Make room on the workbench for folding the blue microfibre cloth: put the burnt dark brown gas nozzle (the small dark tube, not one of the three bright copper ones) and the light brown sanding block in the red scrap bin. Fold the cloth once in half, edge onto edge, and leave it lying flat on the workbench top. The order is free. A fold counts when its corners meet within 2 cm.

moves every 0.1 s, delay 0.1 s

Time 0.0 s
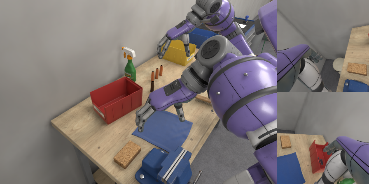C539 R539588421500600500400500490096t515488623i521606624m504606625r487607622e612582460 L517595336500600500600500510096t515512623i521394624m504394625r487393622e559561266

hold
R496505495499502500500t500506501i500494501m500494500r500494500 L501500490
R489512486498505500500t500510501i500490501m500489500r500489500 L503500474
R482519477498507501500t500514503i500492502m500494500r500494500 L504500466
R477526470497510501500t500502500i500499500m500499500r500499500 L503500466
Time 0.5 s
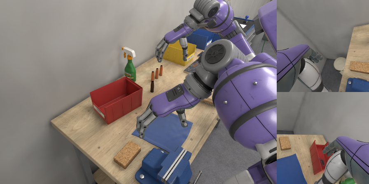C539 R535592417500600498400500495087t515496624i521597626m504599625r487599622e612580460 L518595329500600500600500510096t515512623i521394624m504394625r487393622e560562261

R473530467496512502500t500501500i500499500m500499500r500498500 L502500477
R472530466496512502500t500514501i500491501m500494500
R472531466496512502500t500500499i500500499m500497500r500498500 L500500499
R473530466495511502500t500505500i500498500m500498500r500499500
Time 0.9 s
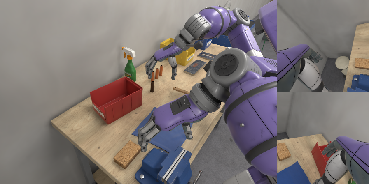C539 R524604402498600494401499513074t515505626i521592626m504595625r488596622e607565454 L518595321500600500600500510096t515512623i521394624m504394625r487393622e563565252

R473531465495512502500t500492499i500503499m500501500
R473531466495512502500
R473530466495511502500e453487468
R473530466496511502500i500501500e448504474
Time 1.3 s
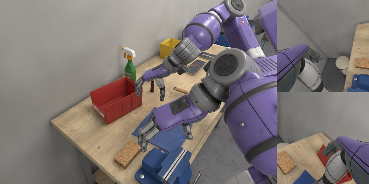C539 R512618387495599489405499530081t515499625i521595626m504595625r488596622e590550440 L518595321500600500600500510096t515512623i521394624m504394625r487393622e563565253

R472531465496512502500e444516476
R472530466495512502500e447523476
R473531465495512502500e449528474 L500500500
R474531466496512502500e454533474
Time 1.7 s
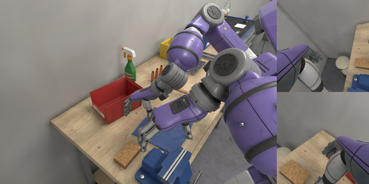C539 R499632372491598484411499546082t515498625i521595626m504595625r488596622e567555429 L518595321500600500600500510096t515512623i521394624m504394625r487393622e563565253

R476535469496511502500e458540475
R479540475497509502500e465546482
R487538485498505502500e476543490
R495535494499502501500e486536498
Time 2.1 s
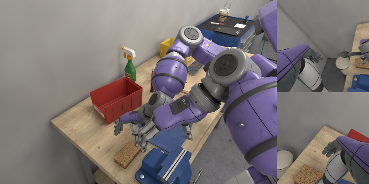C539 R489648359487597481419500559082t515498625i521595626m504595625r488596622e548572418 L518595321500600500600500510096t515512623i521394624m504394625r487393622e563565253

R499524499e493524502
R500509501e499508502
hold
hold
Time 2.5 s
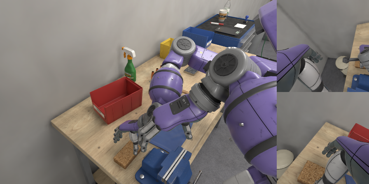C539 R489656359486597481420500560082t515498625i521595626m504595625r488596622e544583417 L518595321500600500600500510096t515512623i521394624m504394625r487393622e563564252

R500502500
R501511501
R501520501500499500500
R501524502
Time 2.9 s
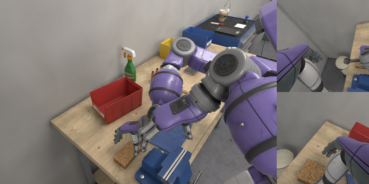C539 R489659359486597481420500560082t515498625i521595626m504595625r488596622e544584417 L518595321500600500600500510096t515512623i521394624m504394625r487393622e563565252

R501523502
R501520501
R501516501e498512500
R500508500
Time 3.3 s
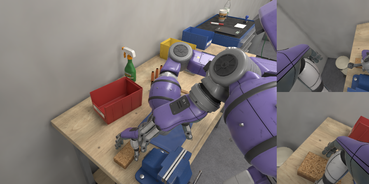C539 R489669359486597481419500559082t515498625i521595626m504595625r488596622e543588416 L518595321500600500600500510096t515512623i521394624m504394625r487393622e563565252

R500503500
hold
Rt500501500i500498500m500497500r500497500
Rt500507500i500492500m500492500r500492500
Rt500510500i500489500m500488500r500488500
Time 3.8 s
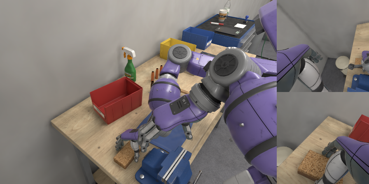C539 R489670359486597481419500559080t515499625i521594626m504594625r488594622e542590416 L518595321500600500600500510096t515512623i521394624m504394625r487393622e563565252

Rt500510500i500489500m500488500r500488500
Rt500509500i500489500m500489500r500489500
Rt500509500i500496500m500495500r500495500
Rt500499500i500501500m500500499r500499500
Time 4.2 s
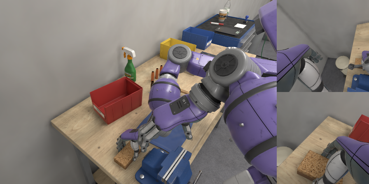C539 R489670359486597481419500559059t515508625i521581626m504581626r488581622e542590416 L518595321500600500600500510096t515512623i521394624m504394625r487393622e563565252

Rt500508499i500497499m500499499r500499500
Rt500516499i500492499m500496499
Rt500522498i500488499m500494500r500497500
Rm500494499
Rt500522497i500486499m500491499
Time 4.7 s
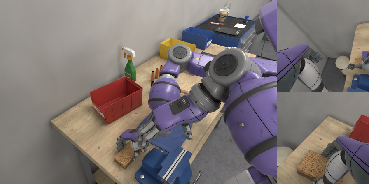C539 R489670359486597481419500559057t516509625i521581625m504581625r487581622e542590416 L518595321500600500600500510096t515512623i521394624m504394625r487393622e563565252

hold
hold
Ri499488498r500497499
R500497500
R500484500
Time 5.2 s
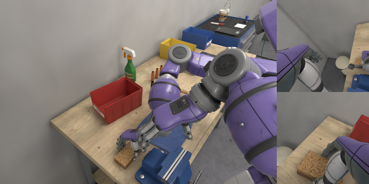C539 R489670359486597481419500559057t515509625i521580625m504580625r487580622e542590416 L518595321500600500600500510096t515512623i521394624m504394625r487393622e563565252

R500468501
R499456504
R497452510500499500500e514478517
R493457523500498500500
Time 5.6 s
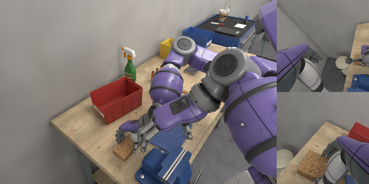C539 R489655361485597481419500559057t515509624i521580625m504580625r487580621e545583418 L518595321500600500600500510096t515512623i521394624m504394625r487393622e563565252

R489466536500498500500
R487475543500498500500
R486481545500497499500e523503531
R485482548500497500500
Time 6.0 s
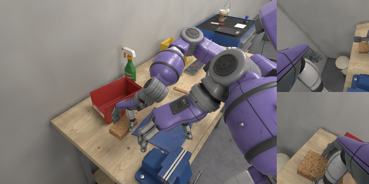C539 R484641377486597480417500556057t515509624i521580625m504580625r487580621e554577430 L518595321500600500600500510096t515512623i521394624m504394625r487393622e563565252

R486483548500498500500
R486482549500498500500
R485482549500497500500
R485483547e515505514
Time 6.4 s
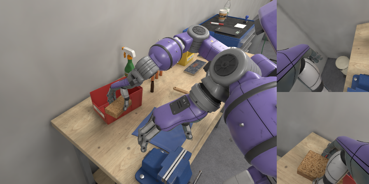C539 R478633398487597479415500553057t515509624i521580625m504580625r487580621e564579441 L518595321500600500600500510096t515512623i521394624m504394625r487393622e563565252

R486484547501498501500e513506512
R486486549501497501500e509506509
R486492546500497500500t499523497e505504505
R489513536500498500500e501510504
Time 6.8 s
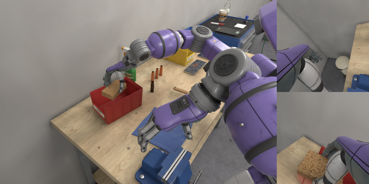C539 R472627419488597479413500549057t515509624i521580625m504580625r487580621e569581446 L518595321500600500600500510096t515512623i521394624m504394625r487393622e563565252

R492534523
R496549513
R499552504
R501550499
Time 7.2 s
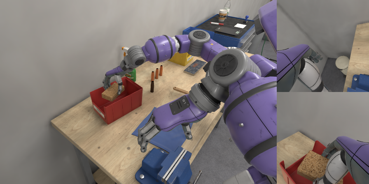C539 R469643429488597479412500548057t515509624i521580625m504580625r487580621e569586448 L518595321500600500600500510096t515512623i521394624m504394625r487393622e563565252

R501548499e494517497
R500538500
R500527500
R500521500
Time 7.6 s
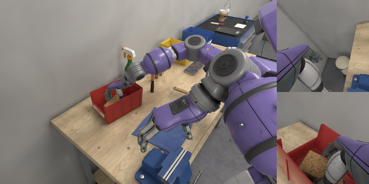C539 R469661428488597479412500548057t515509624i521580625m504580625r487580621e567593447 L518595321500600500600500510096t515512623i521394624m504394625r487393622e563565252

R500518500t500517498i500491499m501494499r501498500
R500510499t500506500i500497500m500498500r500499500
Rt500499500i500501500m500501500r500501500
Rt500499500i500502500r500501500
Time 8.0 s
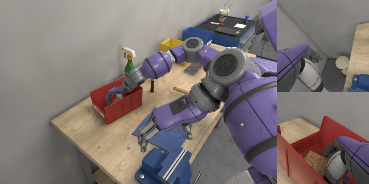C539 R469667428488597479412500548058t515508624i521581625m504580626r487580621e565595446 L518595321500600500600500510096t515512623i521394624m504394625r487393622e563565252

Rt500499500i500502500m500502500r500502500
Rt500498500i500502500m500503500r500503500
Rt500496500i500506500m500507500r500507500
Rt500497500
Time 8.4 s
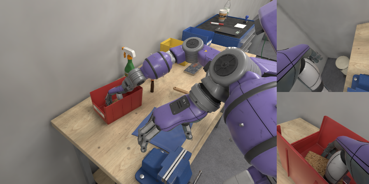C539 R469667428488597479412500548063t515505624i521583625m504583626r487583621e565595446 L518595321500600500600500510096t515512623i521394624m504394625r487393622e563565252

Rt501500500m500504500
Rt500502500
Rt500502500
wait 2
R500485500
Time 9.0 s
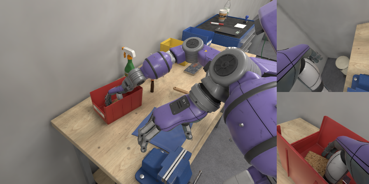C539 R469667428488597479412500548068t515505624i521588625m504588626r487588621e565595446 L518595321500600500600500510096t515512623i521394624m504394625r487393622e563565252

R500469501
R500457500
R501453501t500503500i500497500m500497500r500497500
R506453505500499499500t500508500i500491500m500492500r500491500
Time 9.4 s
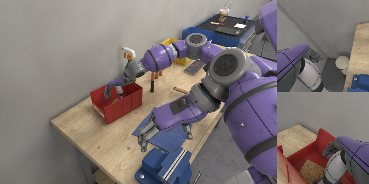C539 R469653428488597479412499548068t515505624i521588625m504588626r487588621e567590447 L518595321500600500600500510096t515512623i521394624m504394625r487393622e563565252

R513456510501499499500t500502500i500498500m500499500r500494500
R524469519503499498500t500509500i500495500m500498499r500495500
R533483526504499497500t500503500i500497500m500496500r500497500
R537493530505498497500t500504500i500495500r500496500
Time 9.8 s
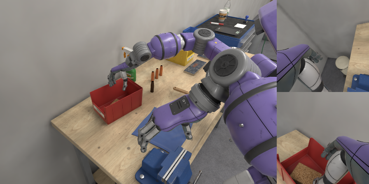C539 R477636435490598482412500547056t515512624i521582625m504584625r487581621e575586451 L518595321500600500600500510096t515512623i521394624m504394625r487393622e563565252

R539498532505498497500t500503500i500496500m500495500
R539500532505498497500t500504500m500499500
R539501532505498497500t501513498i500493499m500497499
R539500532505499497500t500501500i500499500m500499500
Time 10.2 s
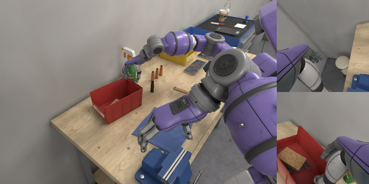C539 R494635448494599489410499544047t515517624i521577625m504579625r487578621e591593459 L518595321500600500600500510096t515512623i521394624m504394625r487393622e563565252

R540500532505499497500i500501500m500499500
R539500532505498497500e531527504
R538503532505498497500
R534513529504499497500
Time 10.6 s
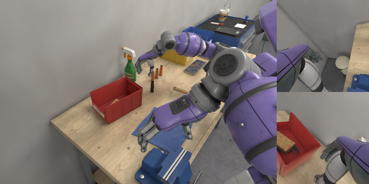C539 R512635462497600496409499542045t515517624i521577625m504578625r487578621e606606462 L518595321500600500600500510096t515512623i521394624m504394625r487393622e563565252

R528523523503499498500t500499500
R517528514502500498500
R505525504501500499500
R500516500
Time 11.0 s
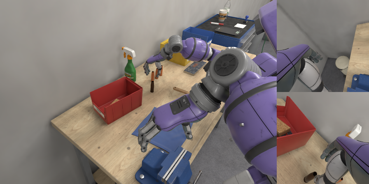C539 R522645471500600499409500541046t515516624i521577625m504578625r487578621e616616461 L518595321500600500600500510096t515512623i521394624m504394625r487393622e563565252

R500505500
hold
R500500500
R500502500
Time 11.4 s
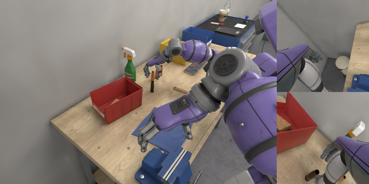C539 R522647471500600500409500541046t515516624i521577625m504578625r487578621e617617461 L518595321500600500600500510096t515512623i521394624m504394625r487393622e563565252

R500512502
R502523504
R502529504
R501530502
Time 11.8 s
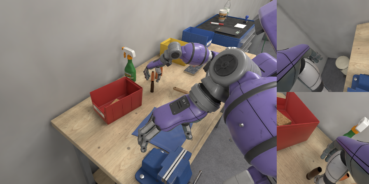C539 R523654472500600500409500541046t515516624i521577625m504578625r487578621e619618461 L518595321500600500600500510096t515512623i521394624m504394625r487393622e563565252

R500524500
R500518500
R500510500
hold
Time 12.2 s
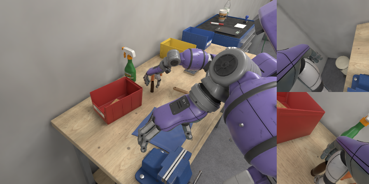C539 R523664472500600500409500541046t515516624i521577625m504578625r487578621e620620460 L518595321500600500600500510096t515512623i521394624m504394625r487393622e563565252

hold
Rt500503500i500498500m500497500r500497500
Rt500509500i500492500m500492500r500492500
Rt500512500i500489500m500488500r500488500
Rt500511500i500489500m500488500r500488500
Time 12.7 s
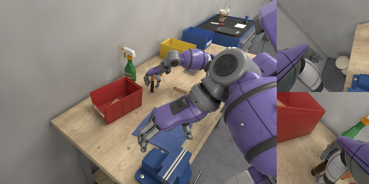C539 R523664472500600500409500541036t515521624i521572625m504573625r487573622e620620460 L518595321500600500600500510096t515512623i521394624m504394625r487393622e563565252

Rt500511500i500488500m500488500r500488500
Rt500505500i500494500m500495500r500495500
Rt501506498i500497499m500498499r500495500
Rt501513495i500495497m501498498r500498500
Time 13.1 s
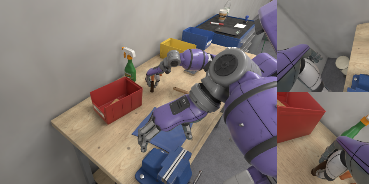C539 R523664472500600500409500541016t515530625i521562626m504561626r487560622e620620460 L518595321500600500600500510096t515512623i521394624m504394625r487393622e563565252

Rt502520492i500490496m501496497
Rt502518494
Ri499488497m500494498r500499500
Ri499488496m500493498
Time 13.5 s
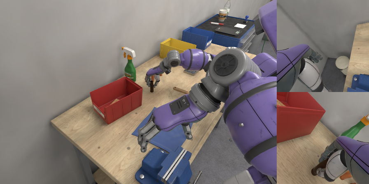C539 R523664472500600500409500541013t515534623i522563625m504562624r487559622e620620460 L518595321500600500600500510096t515512623i521394624m504394625r487393622e563565252

Ri499487496
Rr500499500
hold
R500497500
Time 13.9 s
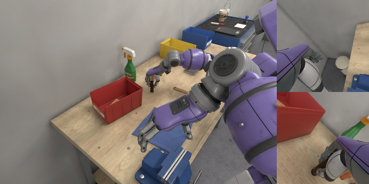C539 R523664472500600500409500541013t515534623i522562625m504562625r487557622e620620460 L518595321500600500600500510096t515512623i521394624m504394625r487393622e563565252

R500483500
R499468499
R494459495
R487454490
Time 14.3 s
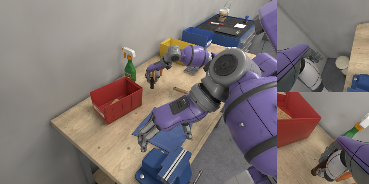C539 R522655472500600500409500541013t515534623i522562625m504561625r487557622e619619460 L518595321500600500600500510096t515512623i521394624m504394625r487393622e563565252

R478459482500498500500
R471465477500497500500
R467469474501497499500
R465470472500497500500
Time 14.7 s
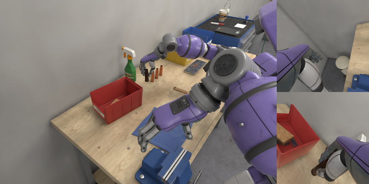C539 R512637463500600500408500539013t515534623i522562625m504561625r487557622e609610462 L518595321500600500600500510096t515512623i521394624m504394625r487393622e563565252

R465471472500497500500
R465472473500497500500
R464475472500497501500
R466484472500497501500e467474485
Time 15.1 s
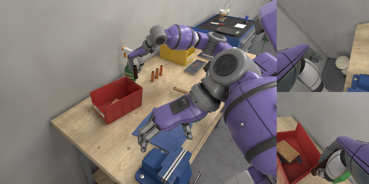C539 R496625451500600500406500534013t515534623i522562625m504561625r487557622e593593460 L518595321500600500600500510096t515512623i521394624m504394625r487393622e563565252

R475510480e478491490
R486536489500499500500e488504496
R494548496
R499552499
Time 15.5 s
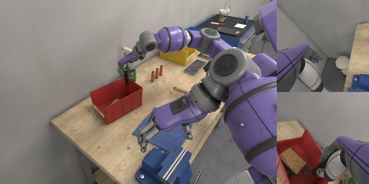C539 R486632443501600500405501532013t515534623i522562625m504561625r487557622e582587455 L518595321500600500600500510096t515512623i521394624m504394625r487393622e563565253

R501550500
R501547501
R501537501
R501527500
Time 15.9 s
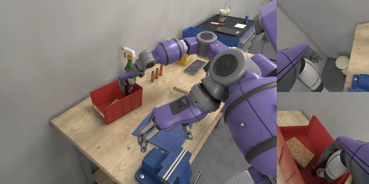C539 R486654443501600500405501532013t515534623i522562625m504561625r487557622e581591455 L518595321500600500600500510096t515512623i521394624m504394625r487393622e563565252

R500520500
R500518500t501513496i499491497m500495498
R500511500t500504499i500497499m500498499
Rt500499500i500501500m500501500r500501500
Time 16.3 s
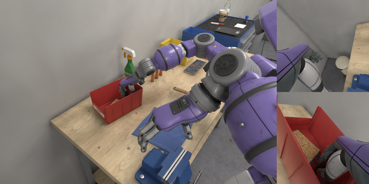C539 R486663443500600500405500532013t515533624i521562625m504561625r487557622e580593455 L518595321500600500600500510096t515512623i521394624m504394625r487393622e563565252

Rt500499500i500501500m500502500r500502500
Rt500499500i500502500m500502500r500503500
Rt500498500i500502500m500502500r500503500
Rt500494500i500506500m500505500r500507500
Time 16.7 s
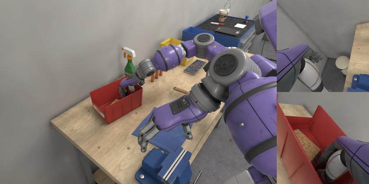C539 R486663443500600500405500532018t515531624i522564625m504564625r487559622e579593455 L518595321500600500600500510096t515512623i521394624m504394625r487393622e563565252

Rt500490500i500509500m500509500r500514500
Rr500511500
Rr500508500
Ri499501500
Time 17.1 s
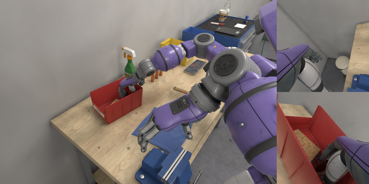C539 R486663443500600500405500532035t515522624i522573625m504572625r487572622e579593455 L518595321500600500600500510096t515512623i521394624m504394625r487393622e563565252

hold
hold
hold
R500484500e505501503 L503504505500504500500t500498501i500502501m500503500r500503500
R500466500 L506508511500508500500t500492501i500508501m500508500r500508500e499501501
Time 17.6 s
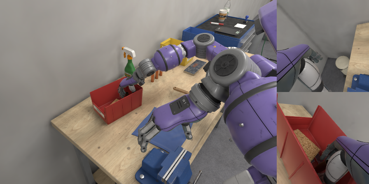C539 R486662443500600500405500532037t515521624i521573625m504573625r487574622e579593455 L518595321500600500600500509096t515512623i521394624m504394625r487393622e563565252

R501455500 L510512518500512500500t500489501i500511501m500512500r500512500
R501451499r500499500 L513515523500515500500t500488500i500513500m500512500r500512500
R506453498500502500500t500504500i500498500m500499500 L514519526500517500500t500488500i500511500m500512500r500512500
R512462496500505500500t500501500i500499500 L514519527500518500500t500487500i500512500m500512500r500512500
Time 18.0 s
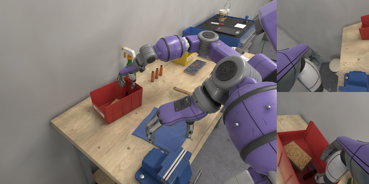C539 R487642443500600500405500532037t515521624i521573625m504573625r487573622e582590456 L523601330500600500599500490077t515499624i521408625m504407625r488407622e561566253

R514475496500511500500t500504500i500497500 L514519527501518500500t500486500i500512500m500512500r500512500
R512489497500516499500t500499500i501500500 L514518527501518500500t500487500i500512500m500512500r500512500
R511497496500518499500 L514519527500518500500t500489500i500511500m500512500r500511500
R511498495500519500500i500501500 L514519527500518500500t500497500i500503500m500501500r500506500e491510509
